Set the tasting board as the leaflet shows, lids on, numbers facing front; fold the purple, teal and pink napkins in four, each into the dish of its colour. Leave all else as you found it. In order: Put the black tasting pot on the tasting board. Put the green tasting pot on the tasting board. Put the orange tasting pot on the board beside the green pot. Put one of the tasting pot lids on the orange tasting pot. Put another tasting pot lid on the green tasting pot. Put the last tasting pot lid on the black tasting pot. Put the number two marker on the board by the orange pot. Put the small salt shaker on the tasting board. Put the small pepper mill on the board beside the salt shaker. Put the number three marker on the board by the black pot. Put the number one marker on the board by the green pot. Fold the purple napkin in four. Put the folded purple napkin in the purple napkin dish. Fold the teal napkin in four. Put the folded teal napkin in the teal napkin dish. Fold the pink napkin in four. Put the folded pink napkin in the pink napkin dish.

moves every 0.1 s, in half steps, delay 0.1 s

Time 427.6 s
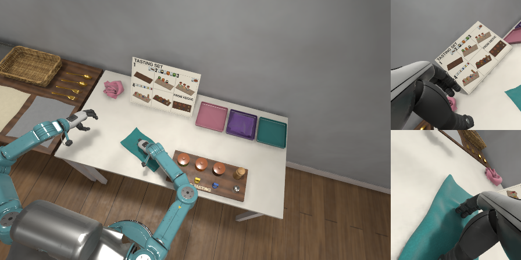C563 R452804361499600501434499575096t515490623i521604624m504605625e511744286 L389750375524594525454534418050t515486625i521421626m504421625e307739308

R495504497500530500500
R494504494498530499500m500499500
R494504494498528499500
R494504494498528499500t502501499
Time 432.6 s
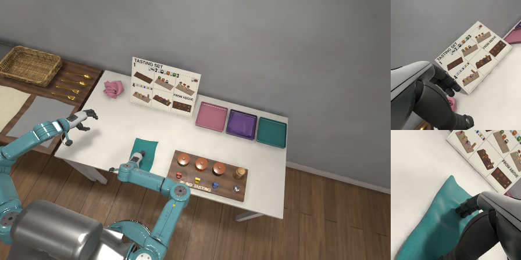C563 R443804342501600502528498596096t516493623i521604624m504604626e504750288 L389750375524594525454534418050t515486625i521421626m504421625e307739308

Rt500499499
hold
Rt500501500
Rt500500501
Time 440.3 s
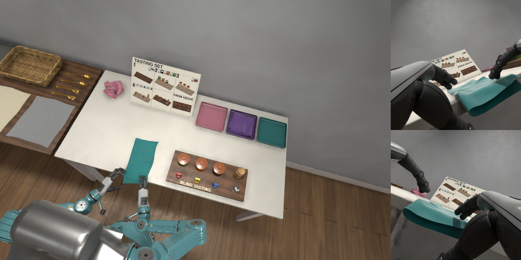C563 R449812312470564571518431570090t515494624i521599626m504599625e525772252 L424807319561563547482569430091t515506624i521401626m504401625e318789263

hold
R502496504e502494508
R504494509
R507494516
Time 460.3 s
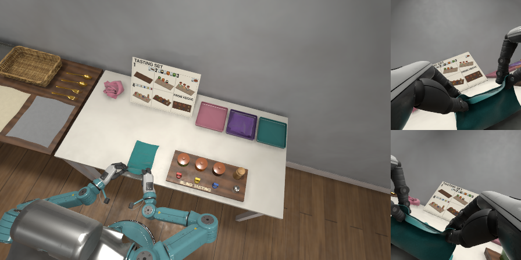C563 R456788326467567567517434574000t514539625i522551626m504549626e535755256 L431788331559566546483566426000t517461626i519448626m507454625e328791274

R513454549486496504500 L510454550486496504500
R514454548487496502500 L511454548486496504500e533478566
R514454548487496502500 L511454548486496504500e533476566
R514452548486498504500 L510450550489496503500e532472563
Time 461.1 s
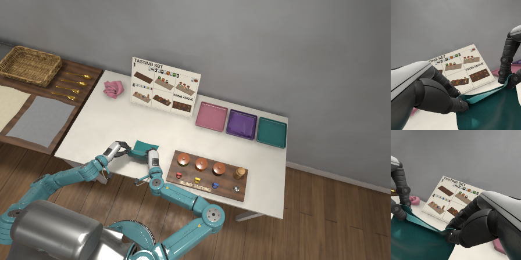C563 R461768346462577552516451585000t514539625i522551626m504549626e538733263 L435768351555576534484550415000t517461626i519448626m507454625e341781301

R511446541487502502500 L509446545486502504500
R511446541487502502500 L509446545489502503500
R509448540487502502500 L507446544489502503500
R511448541487502502500 L507446544489502503500
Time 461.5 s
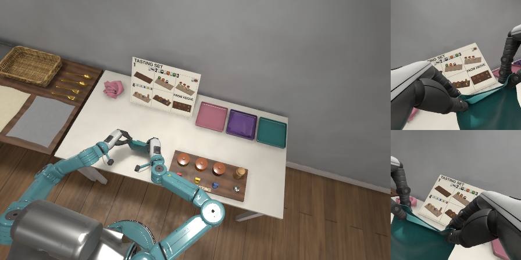C563 R463757355461580545518459589000t514539625i522551626m504549626e536721267 L437757360553580526481541411000t517461626i519448626m507454625e347772311

R509446540487502502500 L508446542489502503500
R507442535489502503500e479444511 L507442539487500502500e525444536
R508440530489502503500 L506440534487500502500
R506436525487502502500 L504436528489502503500
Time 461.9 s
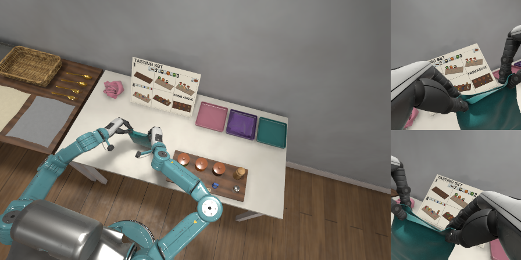C563 R464745362460583538520467592000t514540625i522551626m504549626e532711270 L439745368552583518480533408000t517461626i519448626m507454626e353762320

R506436522487502502500 L502436524489502503500
R504438521489502503500 L503438523489500503500
R503444518489502503500 L502442520489500503500
R504456514492502502500 L501456514492500502500
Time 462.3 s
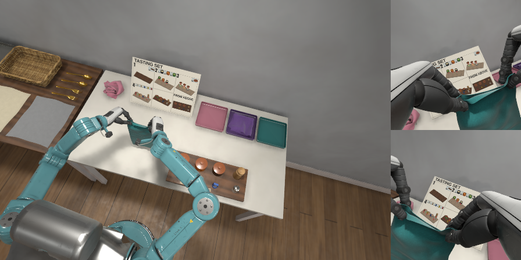C563 R465732367459586531522476595000t514540625i522551626m504549626e527701272 L439732373551586510478524405000t517461626i519448626m507454626e359749325

R502472508495502501500 L498472511495500501500
R502488504 L500488504
hold
hold
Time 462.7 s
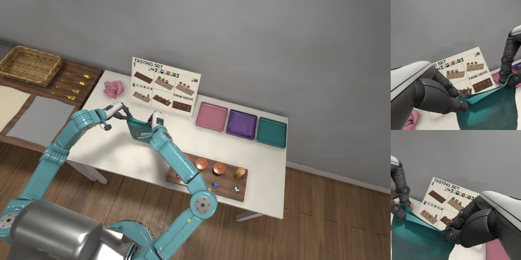C563 R465727368458586529523479595000t514540625i522551626m504549626e525698273 L439727374550586507477520405000t517461626i519448626m507454626e362743327

hold
hold
hold
hold
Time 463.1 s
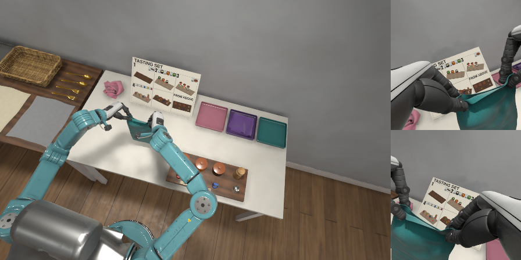C563 R465727368458586529523479595000t514540625i522551626m504549626e525698273 L440727374550586507478521405000t517461626i519448626m507454626e362743327

hold
hold
hold
hold
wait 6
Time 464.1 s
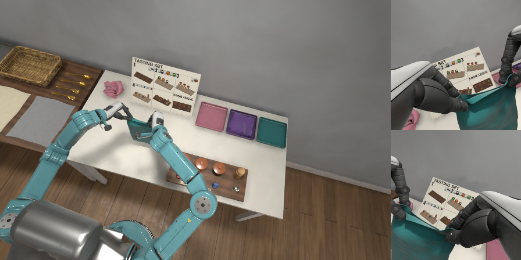C563 R465727368458586529523479595000t514540625i522551626m504549626e525698273 L440727374550586507478521405000t517461626i519448626m507454626e362743327

hold
hold
hold
hold
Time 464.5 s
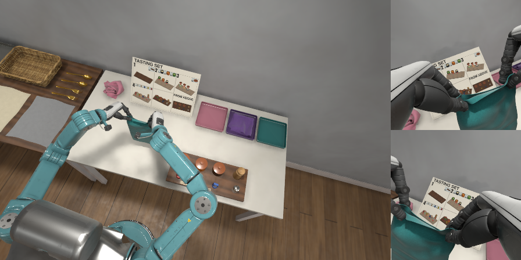C563 R465727368458586529523479595000t514540625i522551626m504549626e525698273 L440727374550586507478521405000t517461626i519448626m507454626e362743327

hold
hold
hold
hold
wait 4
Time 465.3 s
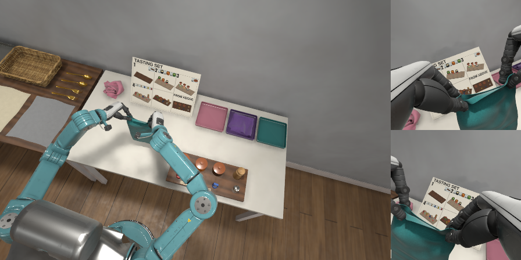C563 R465727368458586529523479595000t514540625i522551626m504549626e525698273 L440727374550586507478521405000t517461626i519448626m507454626e362743327

hold
hold
hold
hold
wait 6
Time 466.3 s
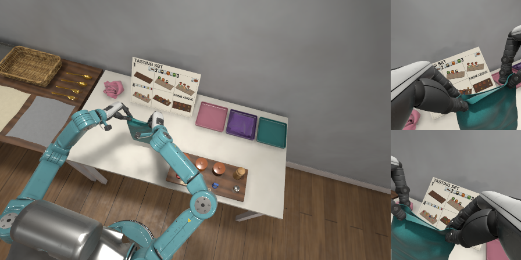C563 R465727368458586529523479595000t514540625i522551626m504549626e525698273 L440727374550586507478521405000t517461626i519448626m507454626e362743327

hold
hold
hold
hold
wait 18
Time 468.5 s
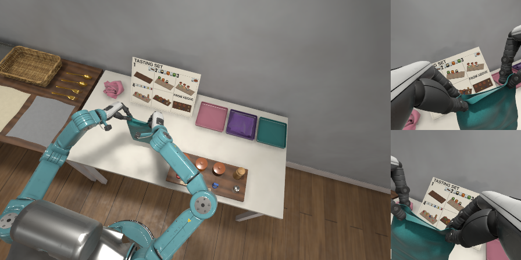C563 R465727368458586529523479595000t514540625i522551626m504549626e525698273 L440727374550586507478521405000t517461626i519448626m507454626e362743327

hold
hold
hold
hold
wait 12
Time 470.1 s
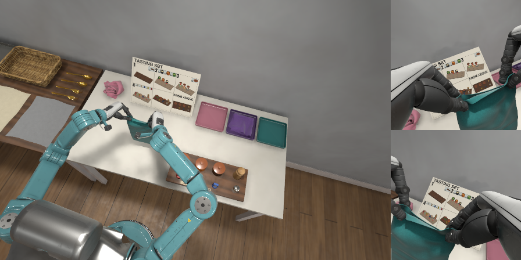C563 R465727368458586529523479595000t514540625i522551626m504549626e525698273 L440727374550586507478521405000t517461626i519448626m507454626e362743327

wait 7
B501498500
B503494500
B505488499
B507482498
B509476498
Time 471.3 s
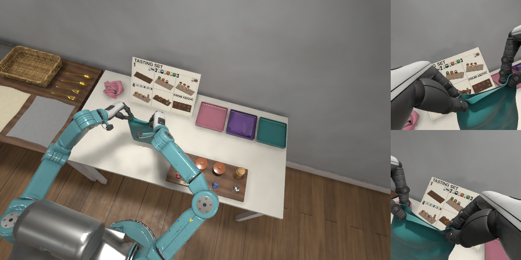C563 R468727369459586529523479595000t514540625i522551626m504549626e528698274 L442727375550586507477521405000t517461626i519448626m507454626e365743328

B512470498
B514465498
B516460497
B518455496
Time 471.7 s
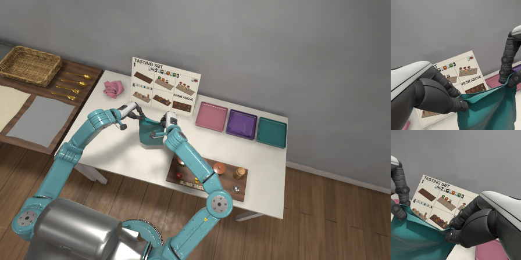C563 R482727370459586529524479595000t514540625i522551626m504549626e541698274 L457727376550586507477521405000t517461626i519448626m507454626e379743329

B520451496
B521447496
B522444496
B524441496
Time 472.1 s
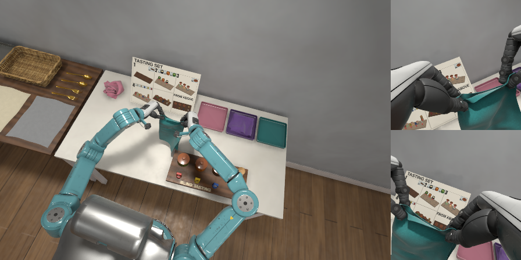C563 R507727372459586530525479595000t514540625i522551626m504549626e565698276 L482727378550586506476521405000t517461626i519448626m507454626e403743333

B525438496
R502500501 B525436495
B526434495
B526433495
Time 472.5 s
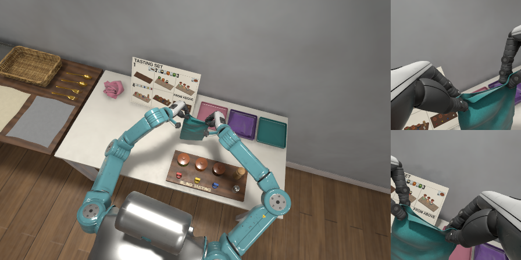C563 R538728374460586530526479594000t514540625i522551626m504549626e595698277 L513727381550586505474521406000t517461626i519448626m507454626e434743336

B527433495
B527434495
B526435495
B525435495
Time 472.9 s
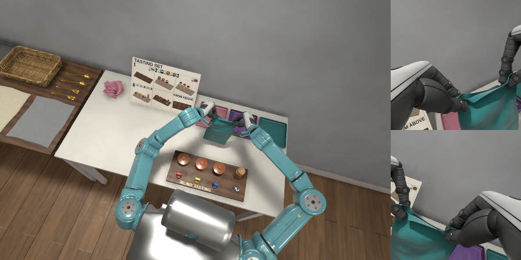C563 R572727376460586531527479594000t514540625i522551626m504549626e627698278 L547727383550586505473521406000t517461626i519448626m507453626e467743340

B525437496
B524439496
B523442496
B522446496
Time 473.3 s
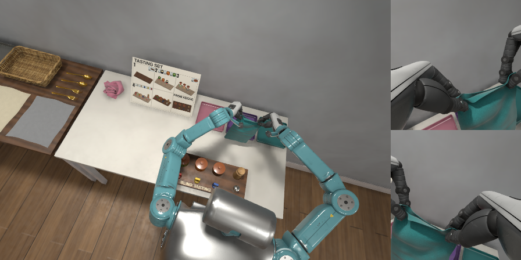C563 R605727377460586531529479594000t514540625i522551626m504549626e658698279 L579727385550586504472521406000t517461626i519448626m507454626e499743342

B520450496
B519454496
B517458497
B515462497
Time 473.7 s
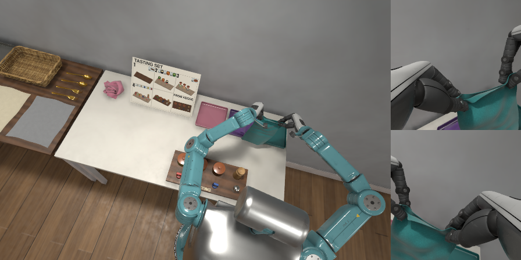C563 R631727378461586532530479593000t514540625i522551626m504549626e683698279 L605727386550586503471521407000t518461626i519448626m507453626e524743344

B512468498
B510474498
B508479498
B506485499
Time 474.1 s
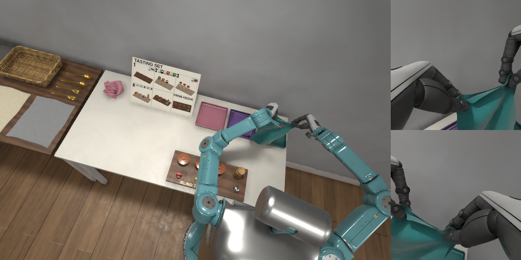C563 R647727378461586532531479593000t514540625i522551626m504549626e699698278 L622727386550586503470521407000t518461626i519448626m507453626e541743345

B504491500
hold
hold
hold
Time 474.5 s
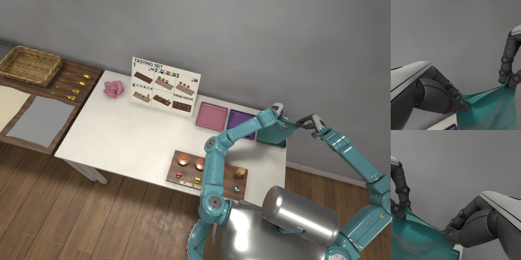C563 R653727378461586532531479593000t514540625i522551626m504549626e704698279 L627727386550586503470521407000t518461626i519448626m507453626e546743346

hold
hold
hold
hold
